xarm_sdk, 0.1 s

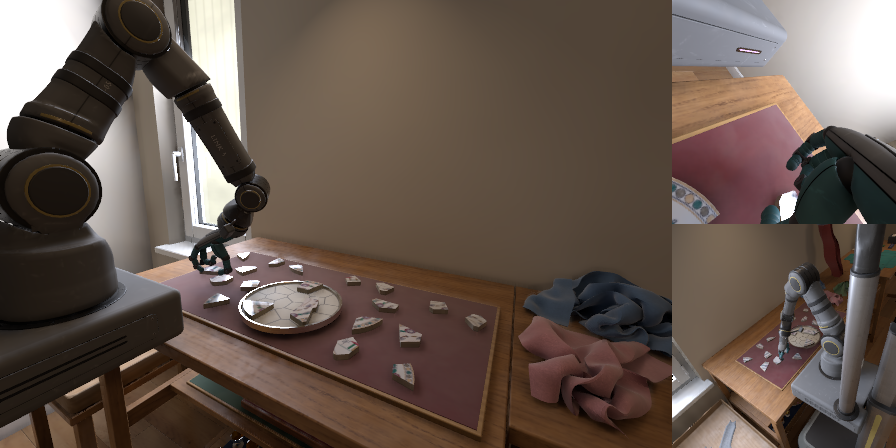R 330 33 831, -1 1 -100, -20 98 1, 26, tips 13 13 91, 13 66 92, 5 37 62. Base. Camera -101 -534 1096, 85 49 -22, 50 -87 1
arm.set_servo_cartesian([330.3, 32.7, 830.6, 179.3, -0.3, -168.3])
arm.set_gripper_position(271)
arm.move_thumb(13.1, 13.1, 90.7)
arm.move_index(13.3, 65.8, 91.9)
arm.move_middle(5.4, 36.9, 62.0)
base.move(0.0, 0.0, 0.0)

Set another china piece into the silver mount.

arm.set_servo_cartesian([368.6, 53.6, 813.1, 180.0, 0.1, -176.1])
arm.set_gripper_position(321)
arm.move_thumb(12.6, 9.6, 90.7)
arm.move_index(12.7, 69.2, 91.0)
arm.move_middle(5.5, 36.9, 62.1)
base.move(0.1, 0.2, 0.0)
